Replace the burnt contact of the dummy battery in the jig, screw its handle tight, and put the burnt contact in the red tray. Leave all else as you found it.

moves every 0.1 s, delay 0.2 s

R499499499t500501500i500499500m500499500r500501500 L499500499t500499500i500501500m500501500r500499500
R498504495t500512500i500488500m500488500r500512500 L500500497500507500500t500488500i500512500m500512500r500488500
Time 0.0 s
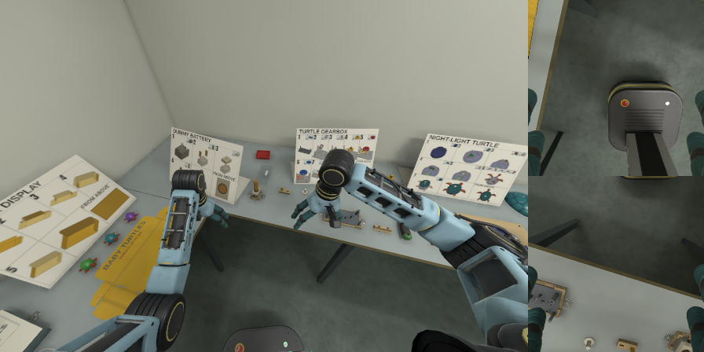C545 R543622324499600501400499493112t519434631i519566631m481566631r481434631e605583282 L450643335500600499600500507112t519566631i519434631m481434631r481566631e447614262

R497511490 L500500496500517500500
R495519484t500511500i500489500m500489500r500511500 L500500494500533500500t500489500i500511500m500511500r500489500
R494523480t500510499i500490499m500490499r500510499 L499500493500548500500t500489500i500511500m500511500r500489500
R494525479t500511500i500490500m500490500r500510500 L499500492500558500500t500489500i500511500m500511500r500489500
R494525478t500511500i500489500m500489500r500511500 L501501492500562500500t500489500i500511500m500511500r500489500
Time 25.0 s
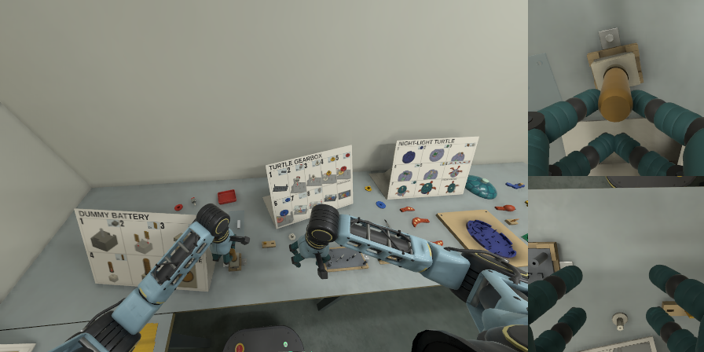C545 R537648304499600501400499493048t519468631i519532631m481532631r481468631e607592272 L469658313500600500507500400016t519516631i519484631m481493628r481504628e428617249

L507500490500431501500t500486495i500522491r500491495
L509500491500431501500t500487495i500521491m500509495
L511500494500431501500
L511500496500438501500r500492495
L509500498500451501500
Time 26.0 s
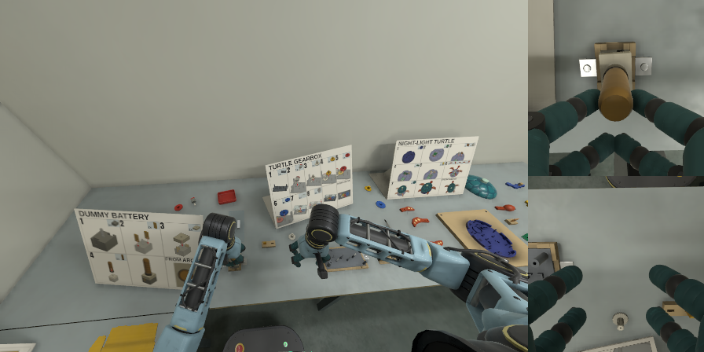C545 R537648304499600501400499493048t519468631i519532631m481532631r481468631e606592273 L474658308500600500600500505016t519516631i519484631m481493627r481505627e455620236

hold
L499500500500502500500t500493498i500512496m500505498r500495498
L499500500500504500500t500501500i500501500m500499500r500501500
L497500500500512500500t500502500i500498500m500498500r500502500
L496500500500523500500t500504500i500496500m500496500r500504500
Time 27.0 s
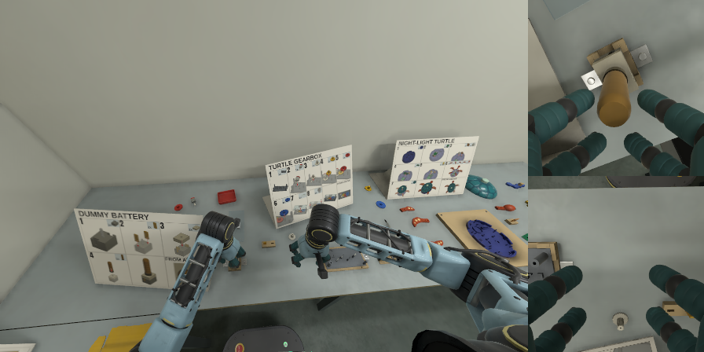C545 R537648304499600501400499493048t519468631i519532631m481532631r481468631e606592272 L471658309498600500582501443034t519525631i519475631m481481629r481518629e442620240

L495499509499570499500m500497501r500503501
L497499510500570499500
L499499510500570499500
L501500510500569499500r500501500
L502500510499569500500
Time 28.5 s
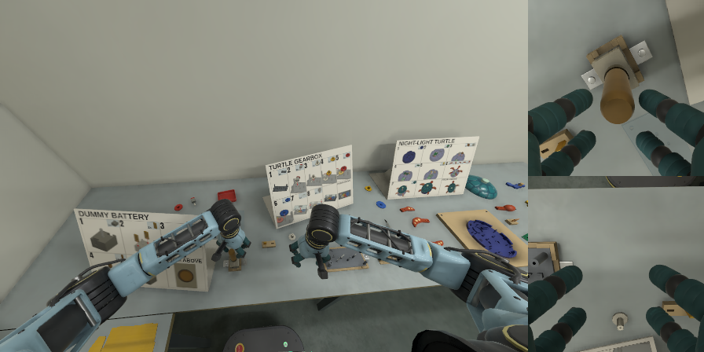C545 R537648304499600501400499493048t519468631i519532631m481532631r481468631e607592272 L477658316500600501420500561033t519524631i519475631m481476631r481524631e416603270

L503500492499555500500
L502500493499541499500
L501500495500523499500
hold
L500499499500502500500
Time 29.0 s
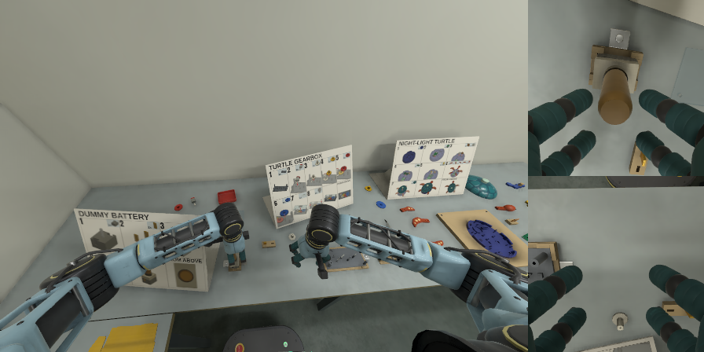C545 R537648304499600501400499493048t519468631i519532631m481532631r481468631e607592272 L478658313501600500486500599033t519524631i519475631m481476631r481524631e413598273

hold
hold
Lt500495500i500506500m500506500r500495500
Lt500489500i500511500r500489500
Lr500490500
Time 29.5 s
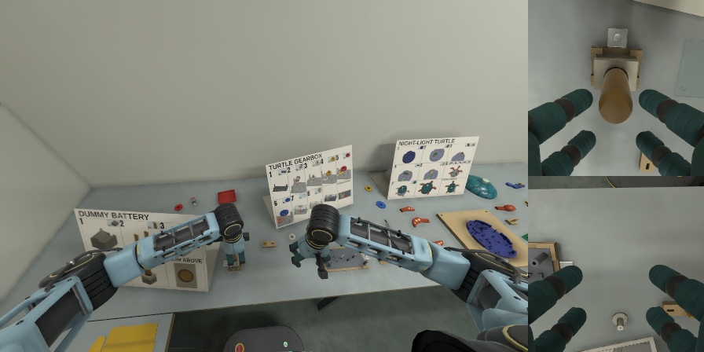C545 R537648304499600501400499493048t519468631i519532631m481532631r481468631e607592272 L478658313501600500488500599031t519524631i519476631m481477631r481524631e413598274

Lt500495500i500505500m500506500r500495500
Lt500499500i500501500m500503500
Lt500489496i500518493m500516494r500486494
Lt500479490i500531484m500528485r500472485
Lt500476488i500535480m500530482r500469482
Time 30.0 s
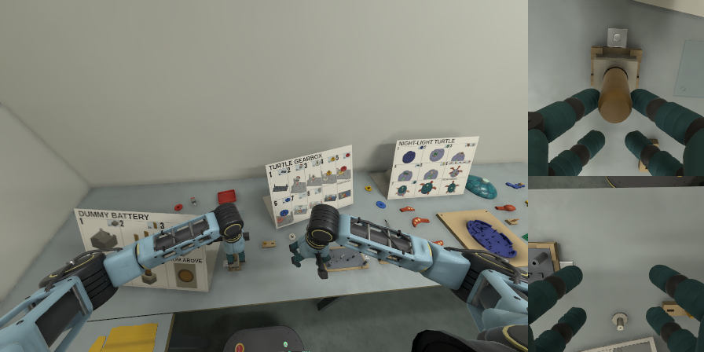C545 R537648304499600501400499493048t519468631i519532631m481532631r481468631e607592272 L478657313501600500488500599018t519517631i519482632m481486631r481514630e413598274

L499500499500498500500t500480490i500531483m500518489r500482489
L499500501500490500500t500481492i500530485m500516491r500484491
L499500503500477500500t500482492i500528486m500515492r500486492
L497500506500459500500t500483493i500527487m500514493r500486493
L495500507501444500500m500513493r500487493
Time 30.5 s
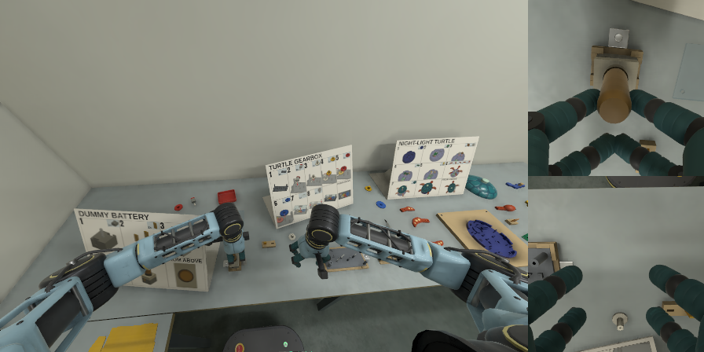C545 R537648304499600501400499493048t519468631i519532631m481532631r481468631e607592272 L478658314501600500477501597016t519515631i519483631m481494627r481505627e414599273

L493500507501435500500t500484494i500526488r500488494
L491500506501431500500m500512494
L490500504500430500500i500525489r500489494
L489500502500430500500t500485494i500524490m500511495r500489495
L489500500500430500500i500523490m500510495r500490495
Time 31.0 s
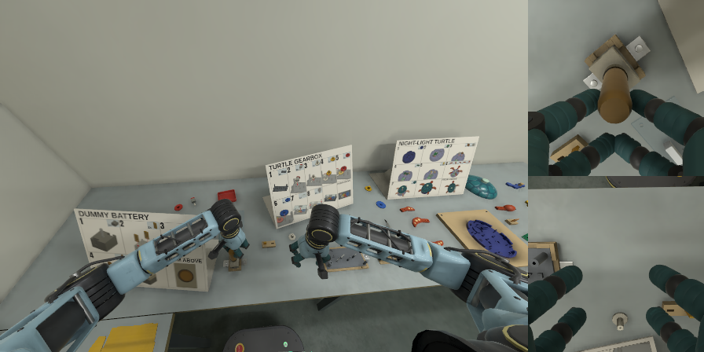C545 R537648304499600501400499493048t519468631i519532631m481532631r481468631e607592272 L476658317501600501407501538016t518515631i519483631m481494627r481505627e416604268

L489500498500430500500t500486494i500522490r500491495e510517479
L489500495500430501500t500486495m500509496r500491496
L490500493500430501500t500487495i500521491r500492496
L492500491501430501500m500508496
L494500490501430501500
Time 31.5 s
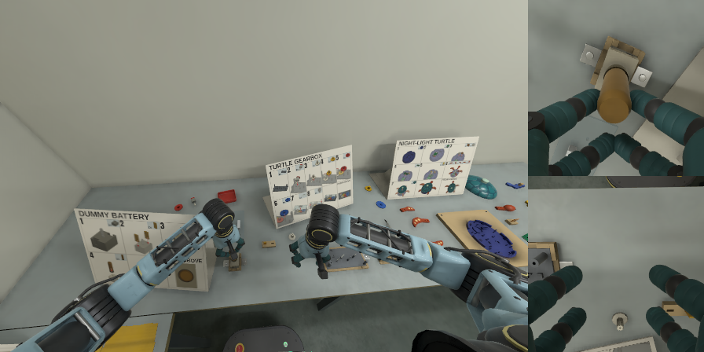C545 R537648304499600501400499493048t519468631i519532631m481532631r481468631e607592272 L471658317500600500422500437016t518515631i519483631m481493628r481505627e420611260

L496500489500430500500
L498500489500431500500i500520491r500493496
L500500488500431501500
L503500488500430501500t500488496i500520492
L506500489500430501500
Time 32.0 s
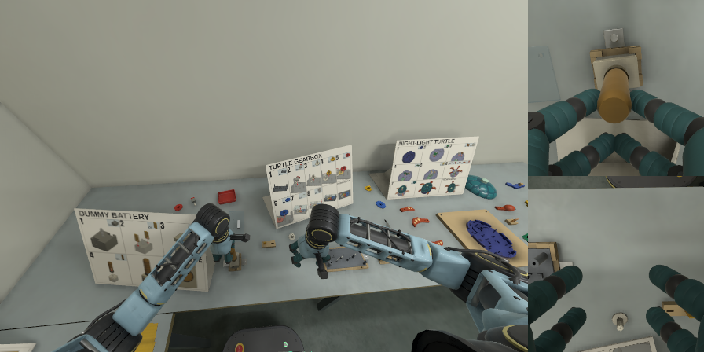C545 R537648304499600501400499493048t519468631i519532631m481532631r481468631e607592273 L469657313500600500517500402016t518515631i519483631m481493628r481505627e429617249

L508500490501430501500
L509500492501430501500
L510500494500433501500
L508500497500444501500
L506500498500459501500
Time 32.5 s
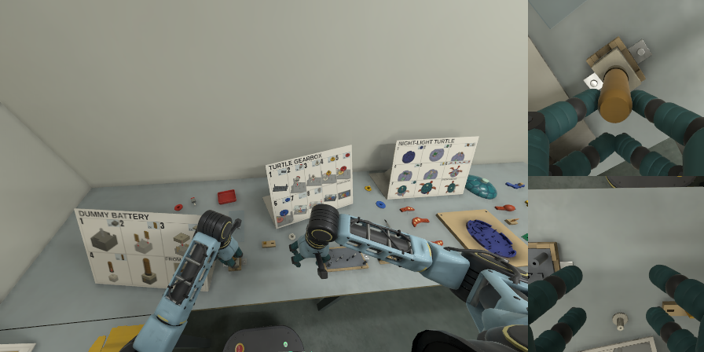C545 R537648304499600501400499493048t519468631i519532631m481532631r481468631e606592273 L472657309500600499595500468016t518516631i519483631m481494628r481505627e446621239

L503500499500477501500
Li499519492m500507497r500493497
hold
L500500499501500500500
hold
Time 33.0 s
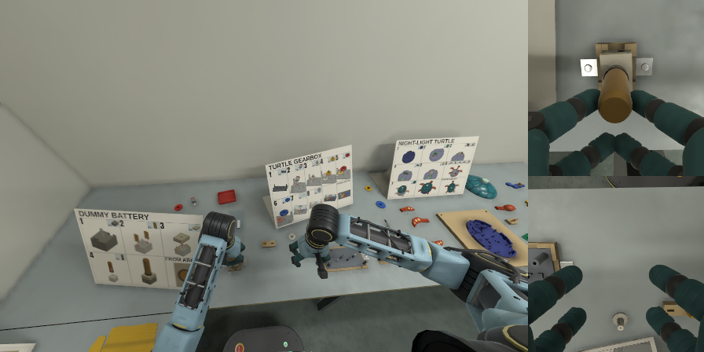C545 R537648304499600501400499493048t519468631i519532631m481532631r481468631e606592273 L473657308500600499600500505016t518516631i519483631m481493628r481505627e454620236

hold
L499500499500502500500t501491497i499514495m500505498r500495498
L499500499500504500500t500497499i500505498m500502499r500498499
L497500500500513500500t500501500i500499500m500499500r500501500
L496500500500523500500t500503500i500497500m500497500r500503500e482502507
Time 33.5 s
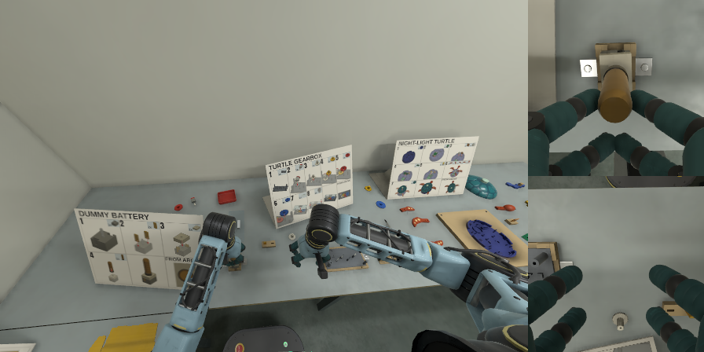C545 R537648304499600501400499493048t519468631i519532631m481532631r481468631e606592273 L473657308499600499600501503017t518516631i519483631m481493628r481506628e454620236

L493500502500541500500t500505500i500495500m500495500r500505500e470502511
L491500503500556500500t500509500i500492500m500488502r500513502e462500515
L490500504500566499500t500506500i500494500m500487503r500514503e458498519
L490500506499569499500i500498500m500489503r500512503
L492500508499570499500m500493502r500508502
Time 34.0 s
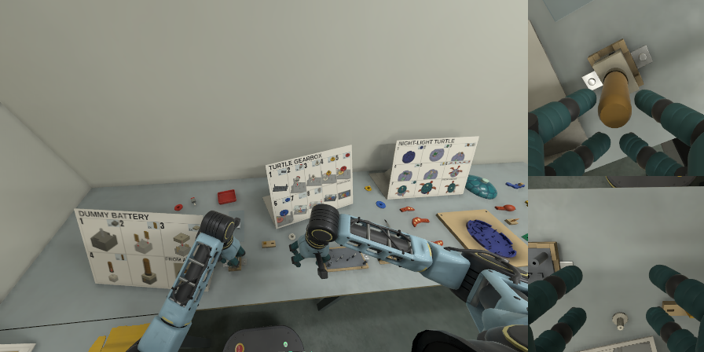C545 R537648304499600501400499493048t519468631i519532631m481532631r481468631e607592272 L471658310499600500582501443033t518524631i519475632m481483630r481516629e441620241

L494499509499570500500
L496499509500570500500r500503500
L498499510500570499500m500498500
L501500510500569499500
L503500509499569499500
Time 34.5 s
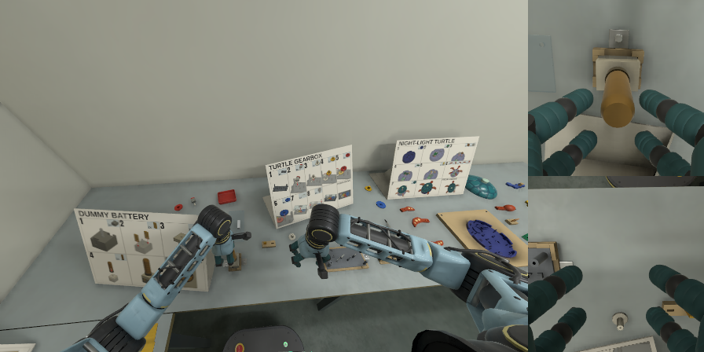C545 R537648304499600501400499493048t519468631i519532631m481532631r481468631e607592272 L469657314499600501489501401033t518525631i519476632m481477632r481524631e426616251

L506500508499569500500
L507499507500569500500
L509499505500570500500
L510499503500570499500
L510499500499570499500
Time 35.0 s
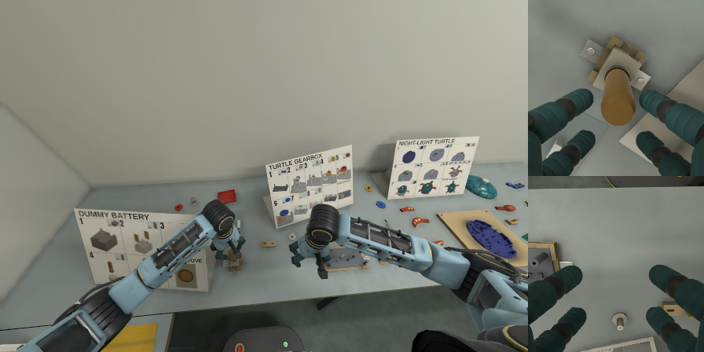C545 R537648304499600501400499493048t519468631i519532631m481532631r481468631e607592272 L472658317499600501408500461033t518525631i519476632m481476631r481524631e419609262

L510499498499569500500
L509499496500569500500
L509499494500569500500
L507499491500569499500
L506499490500567500500
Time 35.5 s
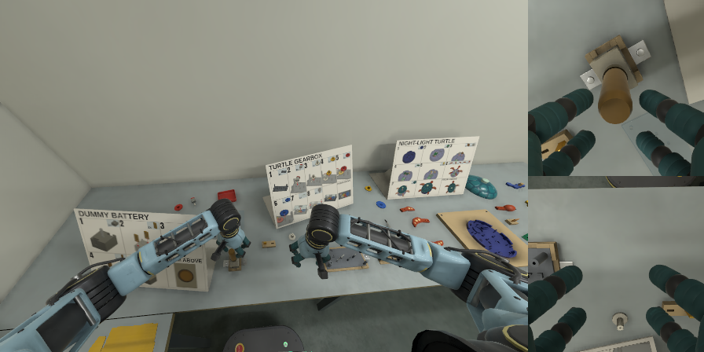C545 R537648304499600501400499493048t519468631i519532631m481532631r481468631e607592272 L477657316500600501421500562033t518525631i519476632m481476631r481524631e416602270

L503500491500556500500
L502500493500541500500
L500500496499523500500
hold
hold
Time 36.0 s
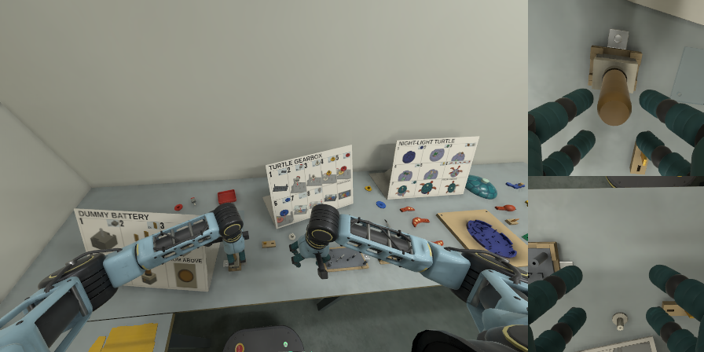C545 R537648304499600501400499493048t519468631i519532631m481532631r481468631e607592272 L478658313501600500487500599033t518525631i519476632m481476631r481524631e413598274

L500499499
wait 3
Lt500489500i500506500m500506500r500489501
Lr500489501
Lt500494500i500506500m500506500r500493500
Lt500496500i500506500m500506500r500495500
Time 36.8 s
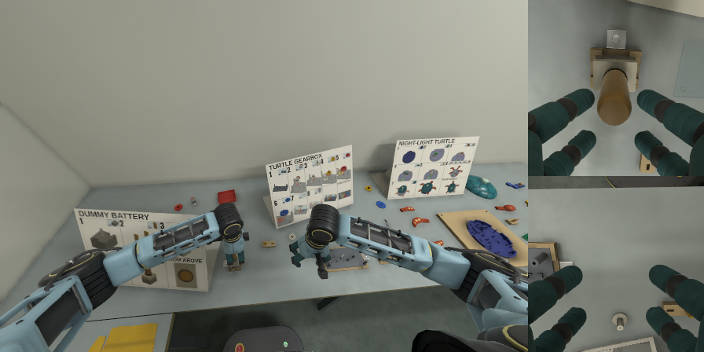C545 R537648304499600501400499493048t519468631i519532631m481532631r481468631e607592272 L478657313500600500489500599022t518517631i519479632m481479631r481518632e413597274

Lt500499499i500502499m500504499r500498499
Lt500489496i500514495m500513495r500485494
Lt500482492i500526488m500523489r500475487
Lt500480491i500529486m500524487r500474486
L499499500500494500500t500482492i500527487m500516492r500484491
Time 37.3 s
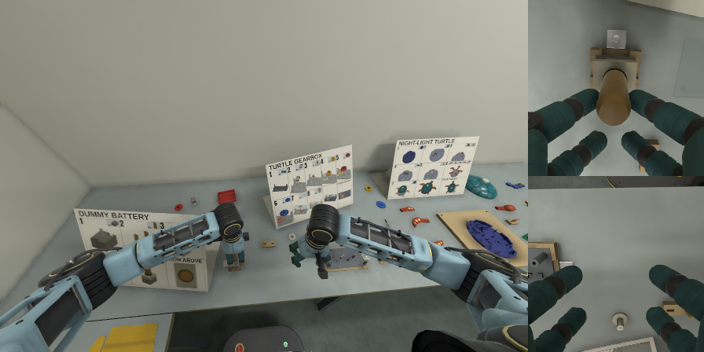C545 R537648304499600501400499493048t519468631i519532631m481532631r481468631e607592272 L478658313500600500489500599016t518514631i519482631m481492628r481505628e413598274

L499500502500484500500t500485494i500525489m500513494r500488494
L498500504500468500500t500486495i500523490m500510495r500490495
L496500507500451500500t500488495i500521491m500509496r500491496
L494500507500438500500i500520492m500508496r500492496
L492500506500432500500t501489496i500518493m500506497r500494497
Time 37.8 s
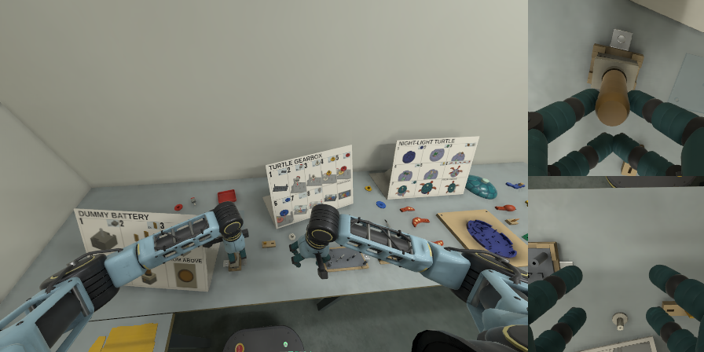C545 R537648304499600501400499493048t519468631i519532631m481532631r481468631e607592272 L478658315501600499457501590016t518514631i519482631m481492628r481504627e414599273

L491500505501431500500t501490497i500517494m500505498r500495498
L489500503501430500500t501491497i500516494m500504498
L489500500500430500500i500515494r500496498
L489500498500430500500t500491497i500514495m500503499r500497499
L490500496500430500500t500492497i500513495m500502499r500498499e510517478
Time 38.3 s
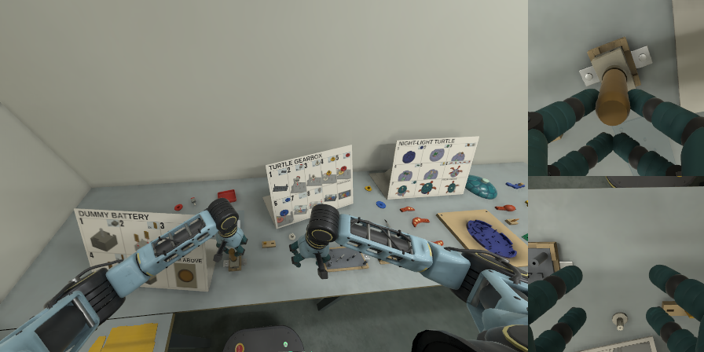C545 R537648304499600501400499493048t519468631i519532631m481532631r481468631e607592272 L474658317501600500400501507016t519514631i519482631m481491628r481504628e416605266

L491501494500430501500
L492501492500430500500t500493497r500498499
L494500490501430500500i500512496m500502499
L495500489501430501500t500492497i500513495m500503499r500497499
L498500489500430501500t500490496i500516494m500506497r500495497
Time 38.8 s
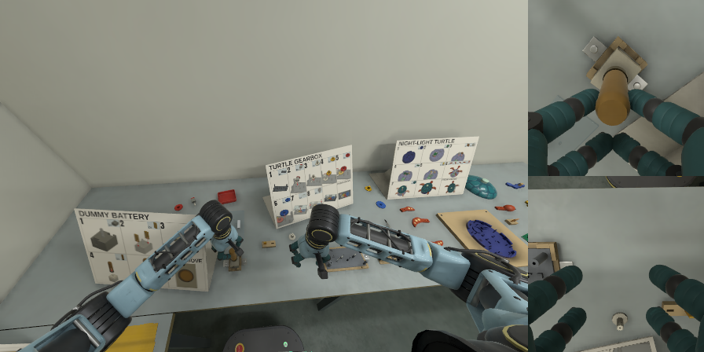C545 R537648304499600501400499493048t519468631i519532631m481532631r481468631e607592272 L470658315501600501446501416017t519515631i519482631m481491628r481504628e421613256

L500500489500430500500t500488496i500518493m500508497r500493496
L503500488500430500500
L505500489500430501500i500519492m500508496r500492496
L507500490500431501500
L508500492500431501500t500489496i501518493m500507497r500494497
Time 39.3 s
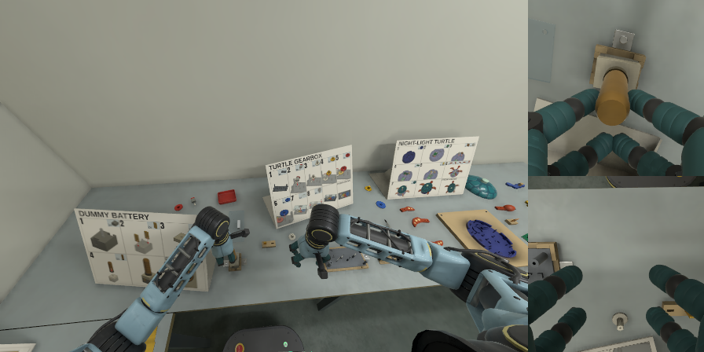C545 R537648304499600501400499493048t519468631i519532631m481532631r481468631e607592273 L470658311500600500548500412016t519514631i519482631m481492628r481504627e433619245

L510500494500430501500i501517493m500506497
L509500496501437501500t500490496i501516494m500505498r500495498
L508500498501451501500i501516494
L505500499501469501500i501516494
L502500499500485500500
